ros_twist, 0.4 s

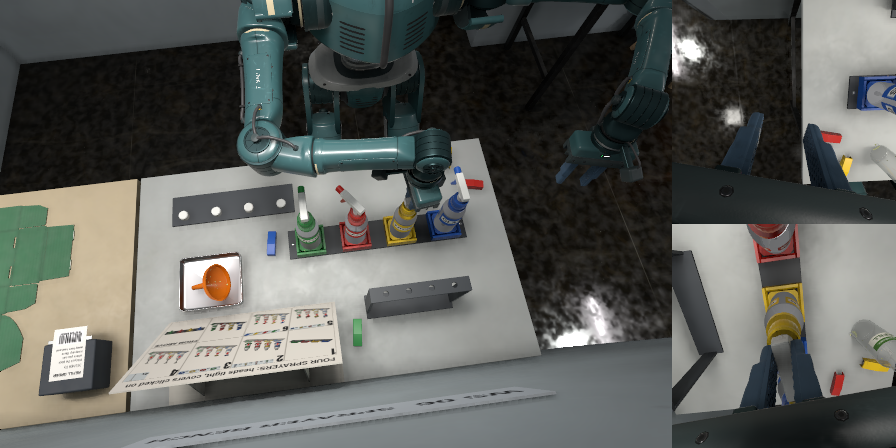R 425 32 222, 0 0 -100, -99 -10 0, 15. L 434 374 254, 14 -4 -99, -26 -97 0, 40. Base. Camera 749 -167 1021, -34 3 -94, 13 99 -1

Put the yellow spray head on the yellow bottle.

right_twist: {linear: {x: 0.000, y: 0.000, z: 0.000}, angular: {x: 0.00, y: 0.01, z: -0.01}}
right_gripper: {position: 0.050}
left_twist: {linear: {x: 0.000, y: 0.000, z: 0.000}, angular: {x: 0.00, y: 0.00, z: 0.00}}
left_gripper: {position: 0.040}
cmd_vel: {linear: {x: 0.000, y: 0.000}, angular: {z: 0.000}}
